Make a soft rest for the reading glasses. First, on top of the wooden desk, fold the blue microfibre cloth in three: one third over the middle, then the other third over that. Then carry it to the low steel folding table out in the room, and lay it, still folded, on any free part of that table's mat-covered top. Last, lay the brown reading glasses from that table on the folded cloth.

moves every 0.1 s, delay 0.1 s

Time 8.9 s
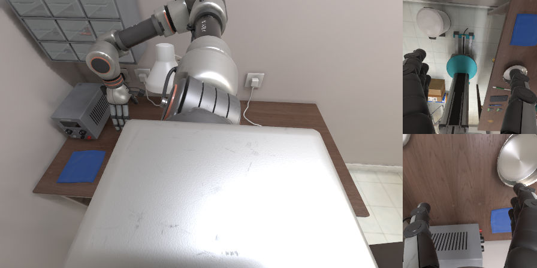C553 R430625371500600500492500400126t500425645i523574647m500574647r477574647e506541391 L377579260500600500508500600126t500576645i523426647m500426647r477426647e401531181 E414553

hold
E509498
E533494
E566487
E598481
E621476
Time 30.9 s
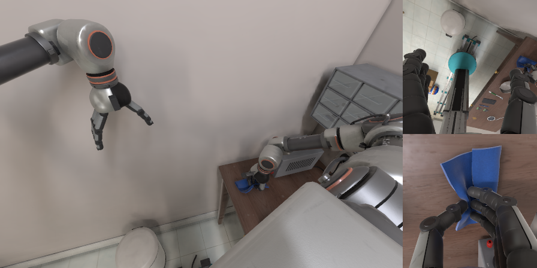C543 R567688366497599510473489596003t500488645i523506646m500508647r477506646e623575330 L446582344500600500583500556126t500576645i523426647m500426647r477426647e399534277 E466543

R496505517t500500499
R497508510t500500499
R498505505t500501500i500501500
Rm500498500
Rt500502500i500499500m500497500
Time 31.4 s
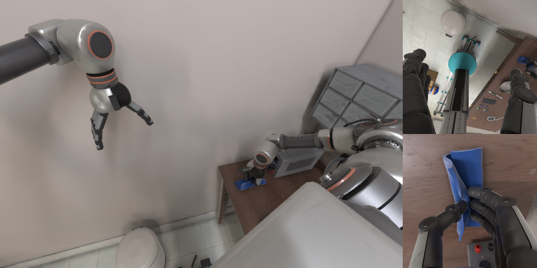C543 R566691371497599510472490596003t500487644i523506646m500508647r477506646e620579330 L446582344500600500583500556126t500576645i523426647m500426647r477426647e399534276 E466543

Ri500499500m500497499
hold
Rm500498499
R500499501t500499500i500502500m500500499r500502500
R499498504t500490501i500514502m500511501r500513502
R498499507t500476501i500528502m500519501r500524502
R498500507t500472500i500532500m500532500r500528501
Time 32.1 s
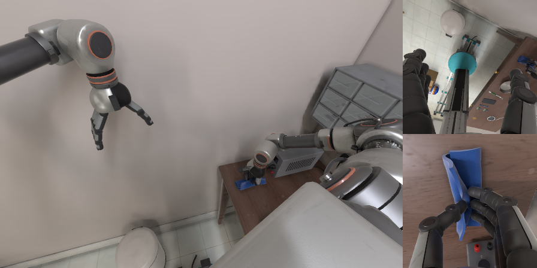C543 R566690372497599510473489596007t500485645i523509647m500510647r477509647e620579330 L446582344500600500583500556126t500576645i523426647m500426647r477426647e399534277 E466543

R498500507t500477499r500521499
R499501507i500513498r500516498
R499501506i500506499m500507499
R498502506
R498503506t500499500
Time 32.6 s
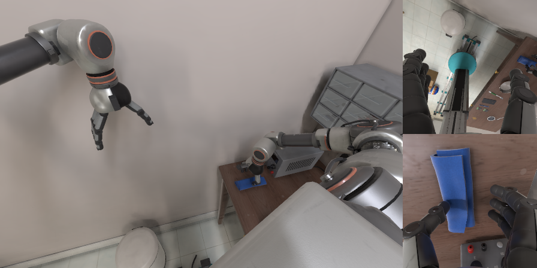C543 R565690376497599510472489596065t500458645i523540647m500541647r477539647e619581331 L446582344500600500583500556126t500576645i523426647m500426647r477426647e399534276 E466543

R498504505r500501500
R498504504
R499503504
R499501503
R499497503
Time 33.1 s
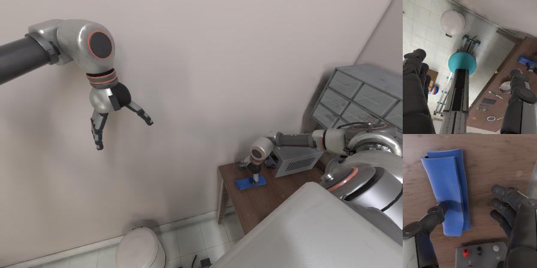C543 R564692379497599510472489596067t500457645i523541647m500541647r477541646e617584331 L446582344500600500583500556126t500576645i523426647m500426647r477426647e399534276 E466543

R499493504
R499489504
R499486503
R501485499499500500500
R503488493497500499500
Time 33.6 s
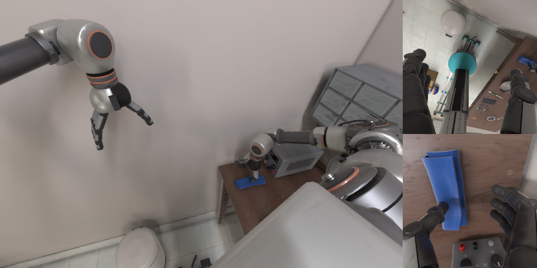C543 R563688380497599510472489596067t500457645i523541647m500541647r477541646e618582332 L446582344500600500583500556126t500576645i523426647m500426647r477426647e399534276 E466543

R503494487495500499500
R504499484494500499500
R505500484494500498500
R504500487496500498500
hold
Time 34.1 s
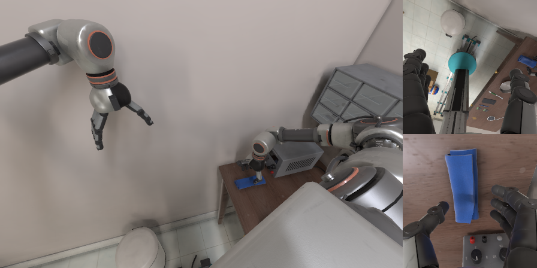C543 R565684374500600502472498596067t500457645i523541647m500541647r477541646e620578331 L446582344500600500583500556126t500576645i523426647m500426647r477426647e399534276 E466543

R501500498499500500500
R500500500
hold
hold
R500508501500502500500
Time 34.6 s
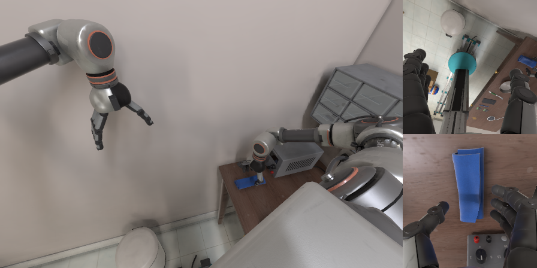C543 R566684372500600500472500596067t500457645i523541647m500541647r477541646e620578331 L446582344500600500583500556126t500576645i523426647m500426647r477426647e399534276 E466543

R500517501
R500519501500501500500
R500518501500501500500
R500517500
R499515499
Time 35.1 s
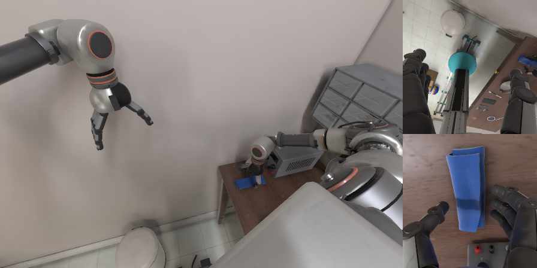C543 R566692372500600500475500597067t500457645i523541647m500541647r477541646e617583331 L446582344500600500583500556126t500576645i523426647m500426647r477426647e399534276 E466543

R500509500
hold
hold
Rt500503500i500497500m500497500r500497500
Rt500508500i500492500m500492500r500492500
Rt500512500i500488500m500488500r500488500
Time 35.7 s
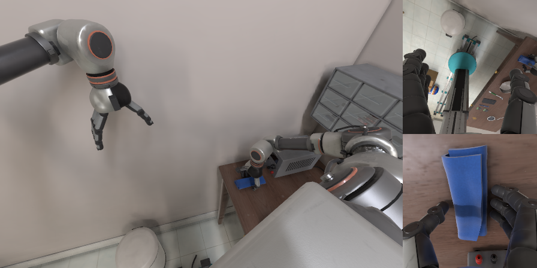C543 R566696372500600500475500597067t500457645i523541647m500541647r477541646e616586331 L446582344500600500583500556126t500576645i523426647m500426647r477426647e399534277 E466543

Rt500512500i500488500m500488500r500488500
Rt500512500i500488500m500488500r500488500
Rt500512500i500488500m500488500r500488500
Rt500512500i500488500m500488500r500488500
Rt500503500i500499500m500499500r500499500
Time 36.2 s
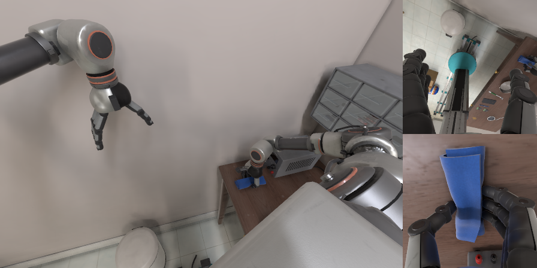C543 R566696372500600500475500597037t500472645i523525647m500526647r477525647e616586331 L446582344500600500583500556126t500576645i523426647m500426647r477426647e399534277 E466543

Rt500507498i500497499m500496499r500497499
Rt500511496i500494498m500494498r500495498
Rt500512496r500493498
Rr500495499
Rm500496500r500497500
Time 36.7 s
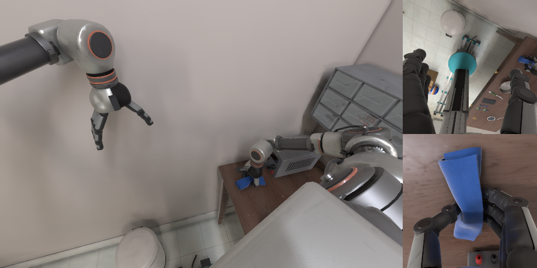C543 R566696372500600500475500597017t500484643i523516645m500518646r477517645e616586331 L446582344500600500583500556126t500576645i523426647m500426647r477426647e399534276 E466543

Rt500504500i500497500r500497500
Rm500496500
Rt500504499i500497500m500496499r500497500
R500498500t500505499i500497500m500495499r500497500
R500490500t500503499
R500482500t500501500i500499500m500496499r500499500
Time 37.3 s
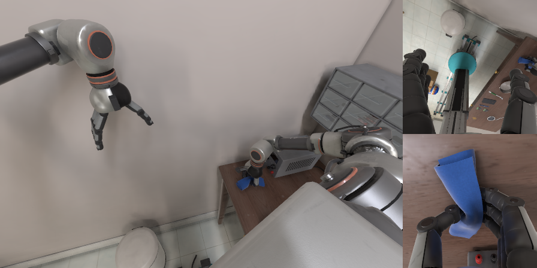C543 R566696372500600500475500597011t500488643i523513645m500516646r477513645e616586331 L446582344500600500583500556126t500576645i523426647m500426647r477426647e399534277 E466543

R500476500500503500500m500497499
R500474500500506500500t500499501i500501501m500498500r500501501
R500473500500510500500t500499501
R500473500499514500500t500498501
R500472500499516500500
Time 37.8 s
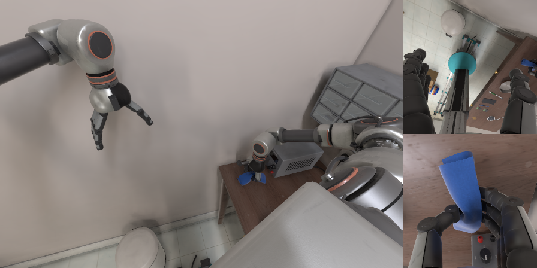C543 R566681372500600500487500599012t500486644i523513647m500516647r477514647e621575331 L446582344500600500583500556126t500576645i523426647m500426647r477426647e399534277 E466543

R500470501500517500500
R500469500500518500500
R500471500500517500500m500499500
R500473500499515500500
R500476500499514501500
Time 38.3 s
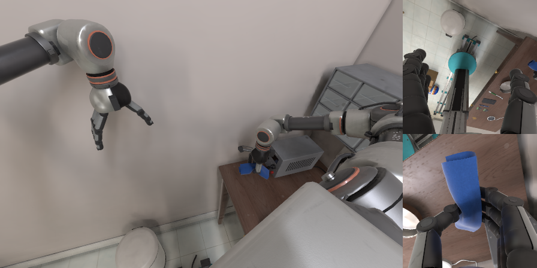C543 R566666372500600501517499599013t500484644i523514647m500515647r477514647e624566330 L446582344500600500583500556126t500576645i523426647m500426647r477426647e399534277 E466543

R501482500500511500500
R500488500500507500500
hold
R499499500
hold
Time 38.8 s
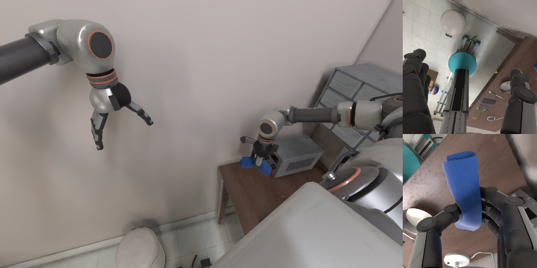C543 R566658372500600500534500594013t500484644i523514647m500515647r477514647e625560329 L446582344500600500583500556126t500576645i523426647m500426647r477426647e399534277 E466543

hold
hold
B497501503
B491503508
B485506513
B480508519
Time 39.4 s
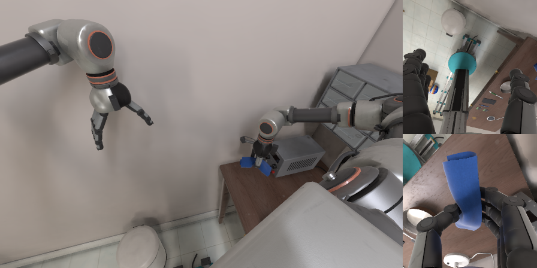C543 R566658372500600500533500594013t500484644i523514647m500515647r477514647e626560329 L446583344500600500583500556126t500576645i523426647m500426647r477426647e399534277 E466543

B475509524
B469512528
B464515532
B460518537
B457522541
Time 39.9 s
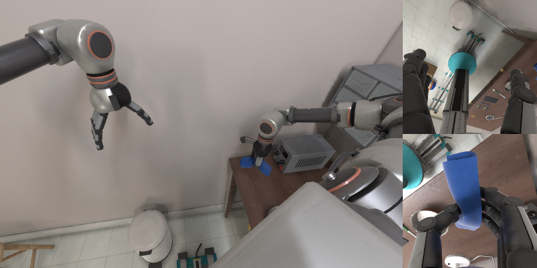C543 R566658372500600500533500594013t500484644i523514647m500515647r477514647e626560329 L446582344500600500583500556126t500576645i523426647m500426647r477426647e399534280 E466543

B453525544
B449528546
R501499499 B448533549
B447536552
B445539554
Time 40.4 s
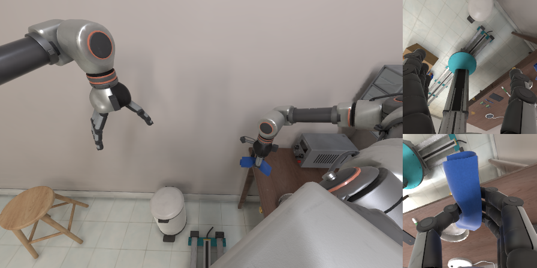C543 R566658372500600500533500594013t500484644i523514647m500515647r477514647e627560330 L446582344500600500583500556126t500576645i523426647m500426647r477426647e400534282 E466543

B446543555
B447546555
B449548555
B452550555
B455551555
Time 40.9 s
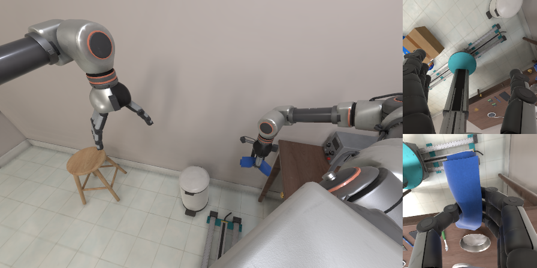C543 R566658372500600500533500594013t500484644i523514647m500515647r477514647e629560331 L446582344500600500583500556126t500576645i523426647m500426647r477426647e401534283 E466543

B458552553
B461552551
B465550549
B470548547
Rt500500501 B474546543
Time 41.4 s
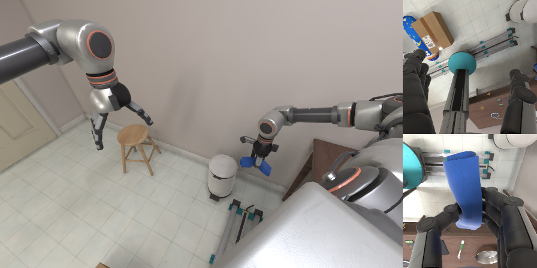C543 R566657372500600500533500594013t500484644i523514647m500515647r477514647e629560331 L446582344500600500583500556126t500576645i523426647m500426647r477426647e402535282 E466543

B478542540
B482538536
B485534532
B487530527
B490524522
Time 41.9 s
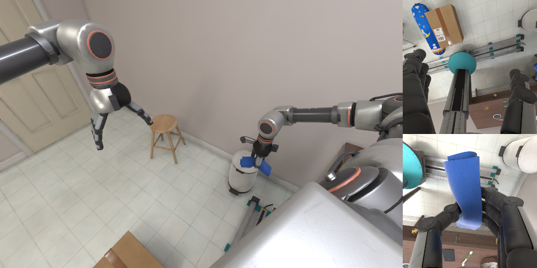C543 R566657372500600500533500594014t500484645i523514647m500515647r477514647e628560330 L446582344500600500583500556126t500576645i523426647m500426647r477426647e401534279 E466543

Rm500498500 B493519517
Rr500499500 B496513513
Ri500499500 B498508507
B499503503
Rt500502500 B498504503
